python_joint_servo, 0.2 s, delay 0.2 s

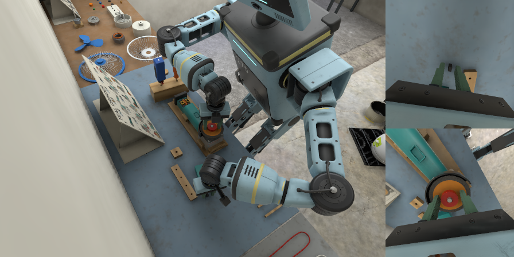R joints 111 -5 -93 102 86 -88 -146, 321 111 116, 0 1 -100, -96 28 1, 48. L joints 94 65 -87 112 -104 79 -48, 439 336 24, 0 1 -100, 99 -11 0, 25. Torso joints 425. Base. Camera 633 588 861, -25 -54 -81, -92 39 3
right.servo_j([1.932, -0.092, -1.618, 1.783, 1.498, -1.540, -2.547])
right.gripper.move(0.048)
left.servo_j([1.643, 1.127, -1.523, 1.951, -1.824, 1.376, -0.838])
left.gripper.move(0.025)
torso.move(0.425)
base.move(0.000, 0.000, 0.000)

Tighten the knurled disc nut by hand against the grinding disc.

right.servo_j([1.932, -0.089, -1.618, 1.790, 1.497, -1.540, -2.536])
right.gripper.move(0.038)
